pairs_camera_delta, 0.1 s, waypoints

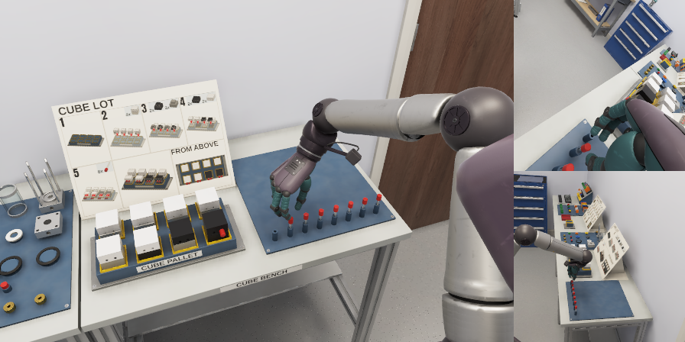R 83 91 971, 2 76 65, -79 41 -45, 24, tips 15 28 124, 24 66 125, 6 66 126, -10 40 66, -21 40 59. Base. Camera 1602, -2 -76 -65

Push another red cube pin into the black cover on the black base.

position x=+1 y=+16 z=+13 rotation rx=+0.5 ry=-0.2 rz=-0.2 grip=+1 thumb thumb_x=+0 thumb_y=+0 thumb_z=+0 index index_x=+0 index_y=+0 index_z=+0 middle middle_x=+0 middle_y=-1 middle_z=+0 ring ring_x=+0 ring_y=+0 ring_z=+0 little little_x=+0 little_y=+0 little_z=+0 | base forward=+0 left=+0 turn_left=+0.0
